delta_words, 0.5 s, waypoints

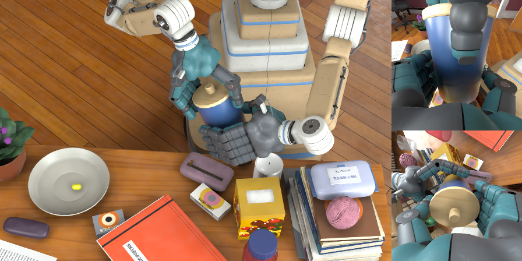R 68 1258 1049, 37 90 -23, -84 43 32, 94, tips 0 -67 180, 43 53 184, 14 53 184, -14 53 184, -43 53 184. L 102 1337 1029, -79 44 44, 49 1 87, 106, tips 0 68 181, 43 -64 184, 14 -64 184, -14 -64 184, -43 -64 184. Camera 1581, 1 80 60, 100 -2 0

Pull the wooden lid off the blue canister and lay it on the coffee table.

R up 2 tipaway 0 close 14t500517501i500491499m500489499r500489499l500491499 L right 0 close 6t500502500i500509500m500509500r500509500l500509500
